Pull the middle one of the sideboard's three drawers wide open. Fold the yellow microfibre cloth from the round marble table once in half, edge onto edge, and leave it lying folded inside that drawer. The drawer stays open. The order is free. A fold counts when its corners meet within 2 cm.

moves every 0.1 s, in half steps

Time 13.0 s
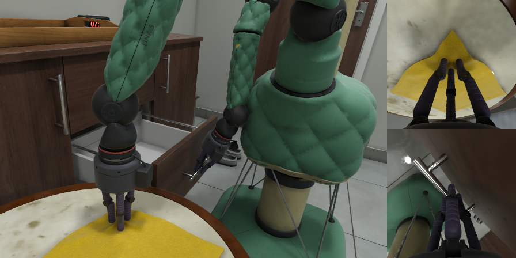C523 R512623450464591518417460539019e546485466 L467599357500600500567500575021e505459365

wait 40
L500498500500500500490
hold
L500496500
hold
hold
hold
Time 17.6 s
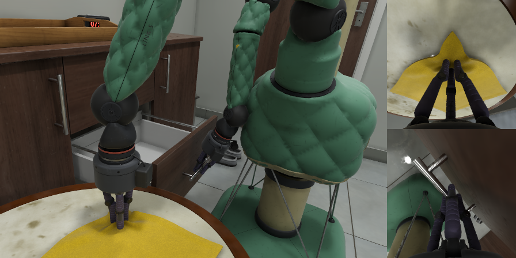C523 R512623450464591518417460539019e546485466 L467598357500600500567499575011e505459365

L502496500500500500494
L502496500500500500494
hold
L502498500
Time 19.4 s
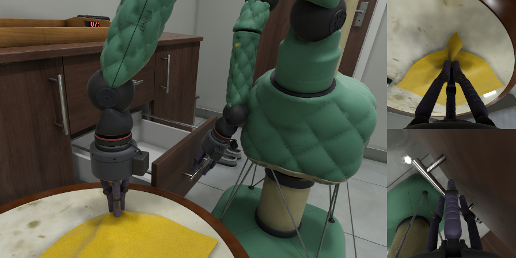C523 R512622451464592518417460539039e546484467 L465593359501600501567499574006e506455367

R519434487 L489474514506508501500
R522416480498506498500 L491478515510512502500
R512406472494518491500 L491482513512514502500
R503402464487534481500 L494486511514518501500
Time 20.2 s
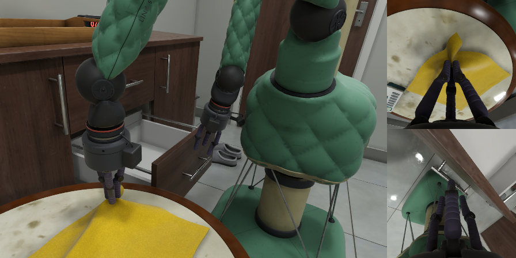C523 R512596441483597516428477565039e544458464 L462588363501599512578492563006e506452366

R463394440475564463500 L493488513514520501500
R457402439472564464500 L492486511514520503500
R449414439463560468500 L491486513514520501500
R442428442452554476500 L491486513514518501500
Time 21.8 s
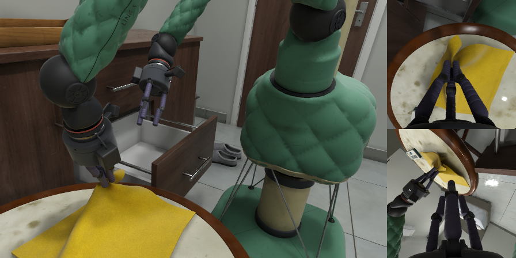C523 R470564410490564424523576561036e528461487 L457583369508593536594481528006e503456364

R451534438482514499500
R464552432
R478558435
R489554443
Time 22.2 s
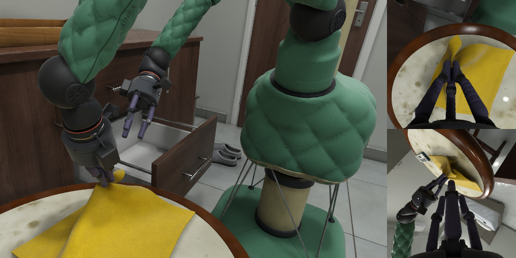C523 R463571400487559420527580554036e524473481 L457583369508593537594481528006e503456364

R493538462
hold
hold
hold
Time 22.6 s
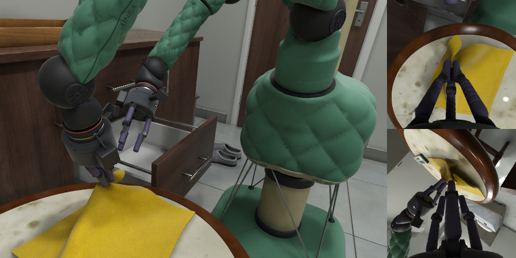C523 R462576395486558420527580553036e524478477 L457583369508593537594481528006e503456364

hold
hold
R504508489
R505520476
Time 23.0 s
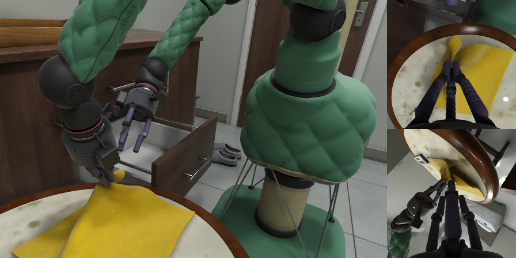C523 R462576395486558420527580553036e524479477 L457583369508593537594481528006e503456364

R505532462
R504536456
R503536454
R500532455
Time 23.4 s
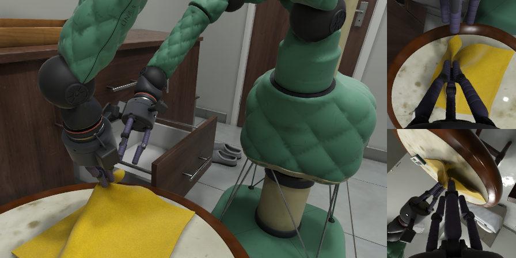C523 R463582389486558420527580554036e523485472 L457583369508593537594481528006e503456364

R496528458
R497524463
R497516473
hold
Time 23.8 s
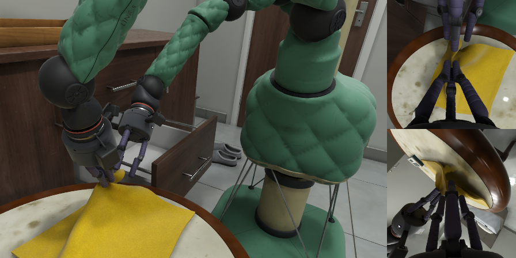C523 R462586383486558420527580553036e523491468 L457583369508593537594481528006e503456364

hold
R502498500500500502488
hold
hold
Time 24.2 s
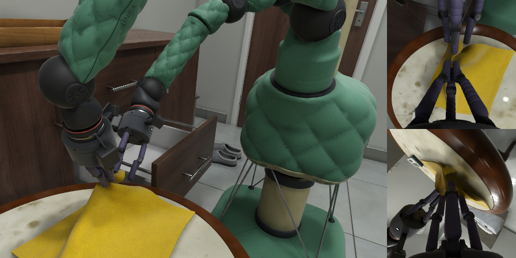C523 R462587382486558420527580553036e524492467 L457583369508593537594481528006e503456364

R502496500
hold
hold
hold
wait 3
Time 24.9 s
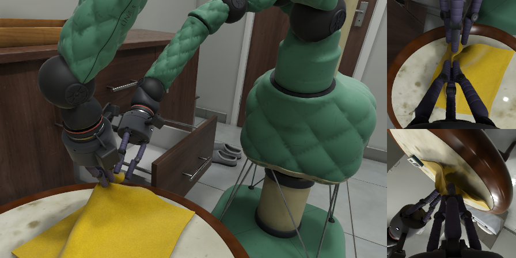C523 R462587382486558420527580553024e524492467 L457583369508593537594481528006e503456364

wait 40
R502496500500500500490
R502496500500500500490
R502496500500500500490
hold
hold
hold
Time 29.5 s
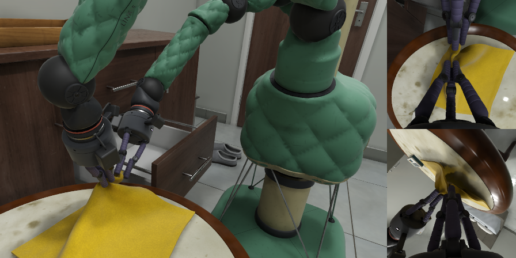C523 R462587382486558420527580553014e524492467 L457583369508593537594481528006e503456364

R502496500500500500497
hold
hold
hold
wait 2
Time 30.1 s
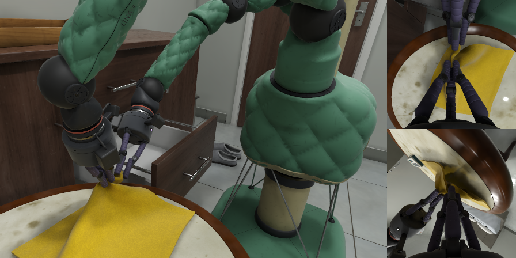C523 R462587382486558420527580553012e524492467 L457583369508593537594481528006e503456364

R502496502500500500494
R502496502500500500494
hold
hold
R504498501
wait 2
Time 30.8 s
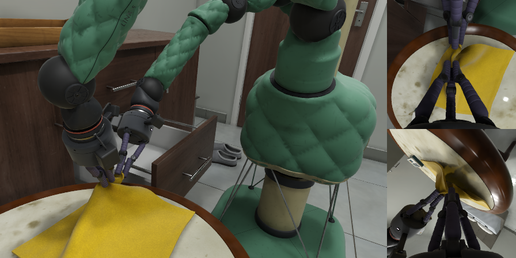C523 R462587382486558420527580553006e524492467 L457583369508593537594481528006e503456364

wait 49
L502494500500500500522
hold
hold
hold
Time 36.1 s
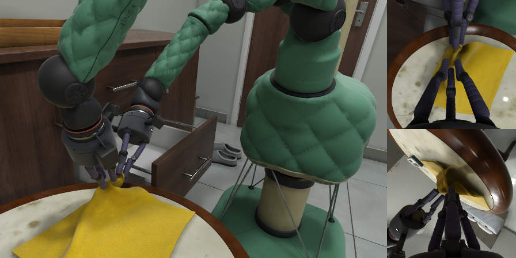C523 R462587382486558420527580553006e524492467 L457583369508593537594481528023e503456364

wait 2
L502496500
L502494500
L501482496
L500464492
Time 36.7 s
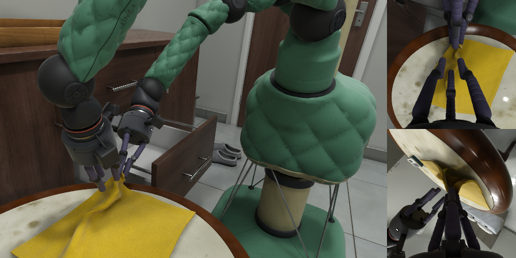C523 R462587382486558420527580554006e524492467 L457583369508593537594481528028e503456364

L507446485498498500500
L522432482496494499500
L552436486490484498500
L587454492484472499500
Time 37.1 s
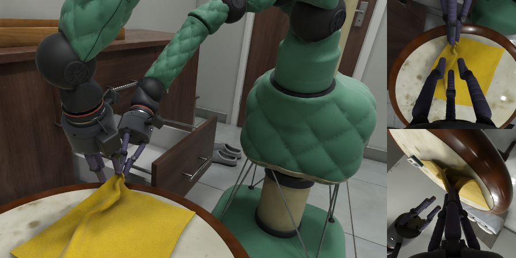C523 R462587382486558420527580553006e524492467 L459574366507593535593481531028e507449365

L616478500478462498500
L631498505476456497500
L631514505472452497500
L627526506469446494500
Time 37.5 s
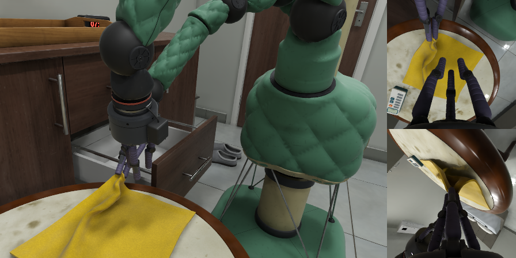C523 R462587382486558420527580553006e524492467 L477573366502597525584486552028e518438367

L617532504467442494500
L603534506468444496500
L589534505470448498500e545514533
L574540506476458499500e547532540
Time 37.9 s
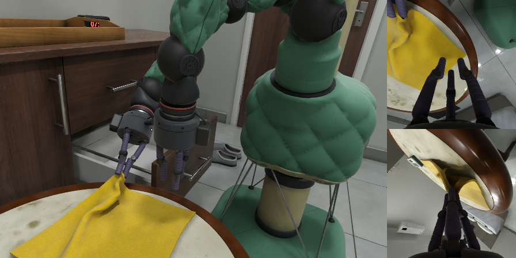C523 R462587382486558420527580553006e524492467 L494579367500600508565494576028e525436369

L558548505482466499500
L540554504
L522556502494488499500
L510542502
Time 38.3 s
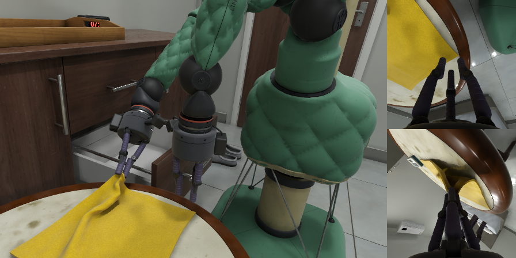C523 R462587382486558420527580553006e524492467 L501587367500600500553500585028e529443374

hold
hold
hold
hold
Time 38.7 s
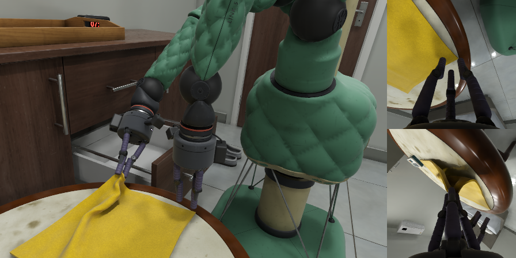C523 R462587382486558420527580553006e524492467 L502590367500600500553500585028e529446374

L503510496
L503522493
L503534493
L503536493
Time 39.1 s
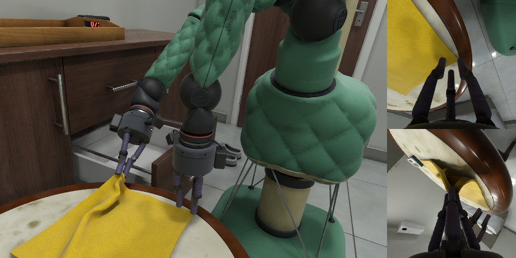C523 R462587382486558420527580554006e524492467 L502594366500600500553500585028e528449373

L501534496
L502530498
L502520500
hold
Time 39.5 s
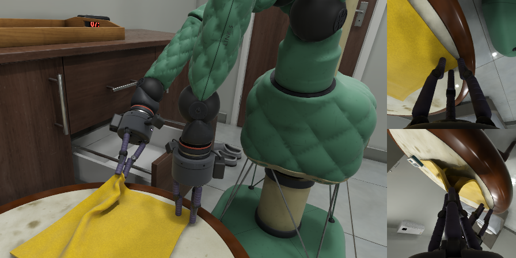C523 R462587382486558420527580554006e524492467 L502599366500600500553500585028e527453372

L502502500
L502500500500500500490
hold
hold
hold
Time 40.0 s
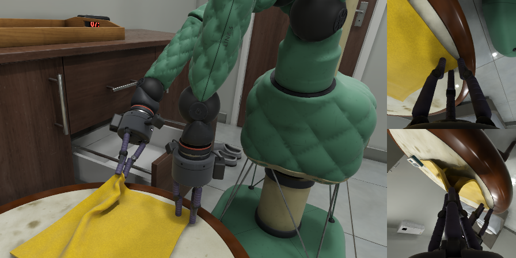C523 R462587382486558420527580553006e524492467 L502599366500600500553500585025e527454372

hold
hold
L502500500500500500491
hold
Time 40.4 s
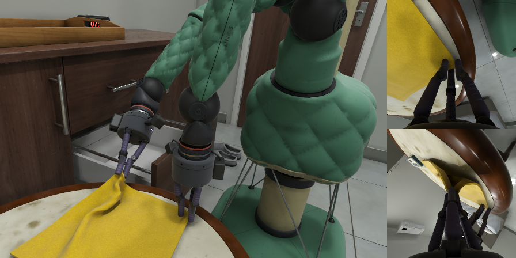C523 R462587382486558420527580553006e524492467 L502599366500600500553500585011e527454372

hold
hold
L502498500500500500495
hold
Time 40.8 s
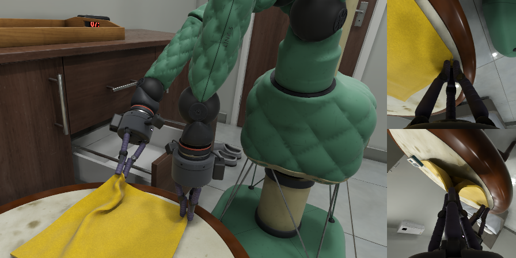C523 R462587382486558420527580553006e524492467 L502599366500600500553501585006e527454372

hold
hold
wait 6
R501482506502504498500 L504482503498504500500
R499468514505508495500 L505460505494508497500
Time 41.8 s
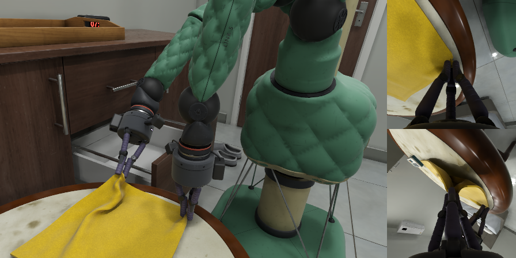C523 R462587382486559420528580554006e524491467 L502599366500600500553501585005e527454372

R499444524510514492500 L507428507491516496500
R499426535512518488500 L507400507489520494500
R498408544517522485500 L508376510487526491500e547404544
R498396553519526483500 L507358507485528491500e552398545
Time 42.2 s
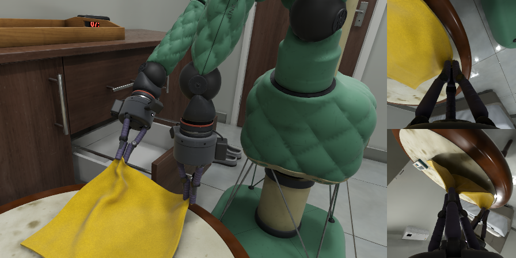C523 R461578386483564425536575555006e524479469 L502586367502600494560504580005e533444378

R497388558522528482500 L508348512484532489500e564394549
R500384565522530480500 L507344516482532488500e574400551
R504384576524530480500 L502348521484534489500
R508384587525532478500 L497354524486534489500
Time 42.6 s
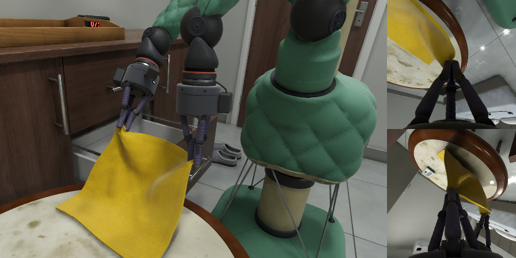C523 R461561396479573435552565556006e527458473 L503563369505599484573507568005e544428386

R518382599527532479500 L486364528492534490500
R527380611527534479500 L478372530498536491500
R536380619527534477500 L468380539502536490500
R543384626527534477500 L463388546504536491500
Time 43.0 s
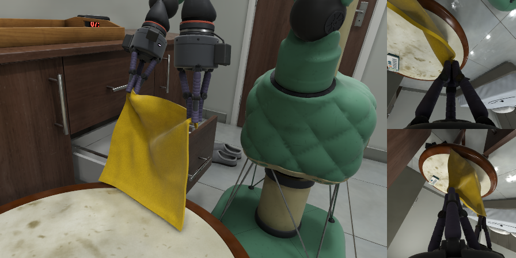C523 R464543411478583449568551553006e534438481 L500544373506598479585506553005e555419390

R546392633527534477500 L456396557504536491500
R551400638527534477490 L452406568503538493500
R554414643527534477500 L450418582505538493500
R556426645527534477500 L449432594507536495500
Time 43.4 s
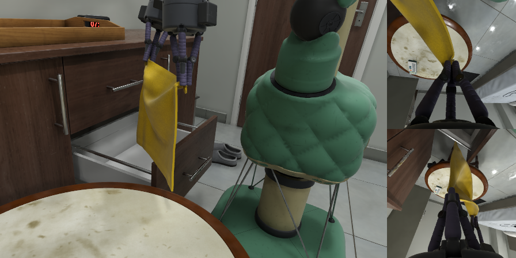C523 R471528431480591464581536546006e546424491 L493529382506598480593502536005e558415390

R555446647527532479500 L449448604511534498500
R553462647524530480500 L450462613514530501500
R554476643522528480500 L452480621516528501500
R552488640522526482500 L451490627516528501500
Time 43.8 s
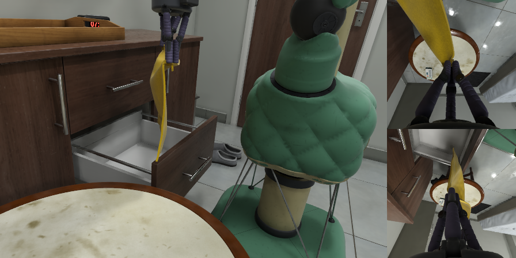C523 R479521453485596478591522535005e554417501 L485522398504599484598499520005e555415389

R553496637520524481500 L452500631516528501500
R552502634520524481500 L452504635516528503500
R554506631522526482500 L451510639518528503500
R555512625522526482500 L450516641518528503500
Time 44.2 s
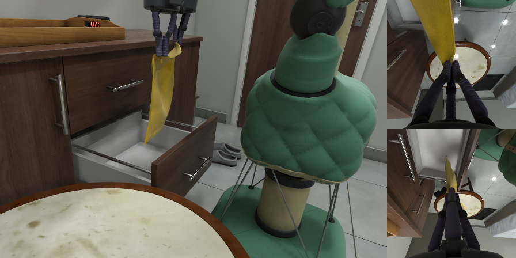C523 R487521473492599489596510525005e560415510 L478523418501600491600499505005e545417392

R555528615522526482500 L455532638518528503500
R551550604518522483500 L466552626516524503500
R540578577512516488500 L482580594
R531600549 L497602558
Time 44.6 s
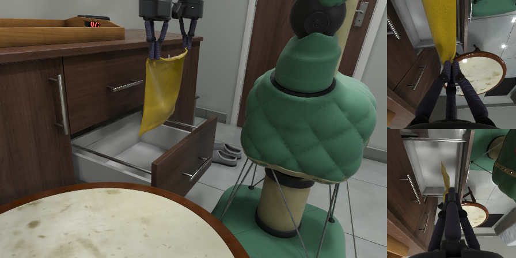C523 R494527489500600498599500513005e561415515 L472530437500600498600500492005e533420399

R528612522 L512614525
R528614503 L520616504
R530610494 L528612491
R533606488 L531606488
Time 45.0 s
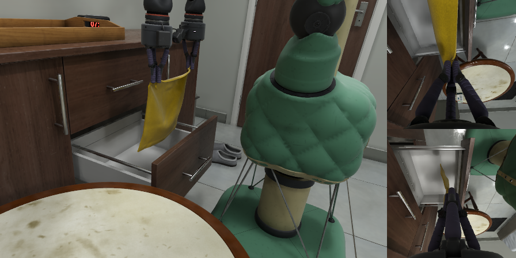C523 R498545491502600500599498512005e553422516 L473547440500600500600500491005e525426402

R535600486 L536602484
R538596485e451544493 L538598485
R538594483e451546491 L540594483
R538590483e451546491 L538590485
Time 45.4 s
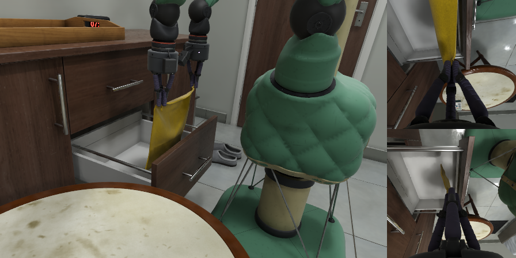C523 R503561489501600500599499512005e546428515 L479563437500600500600500491005e520433403

R533578486 L533576486
R527560489 L527560489
R520538494 L518538493
R511518496
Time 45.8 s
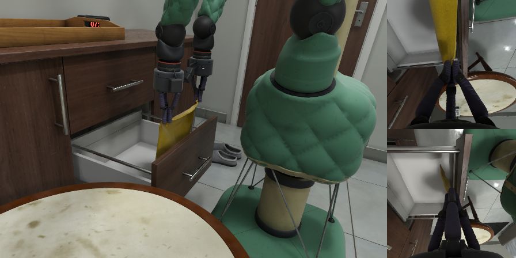C523 R507572487501600500599499512005e541434513 L483574435500600500600500491005e518439404

hold
L504498501500502500500
L502496500
hold
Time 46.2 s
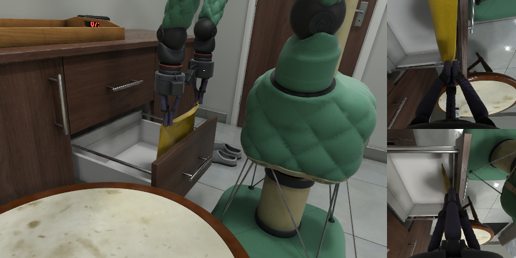C523 R508573487501600500599499512005e540435513 L483575435499600500600501491005e518440404

hold
hold
hold
hold
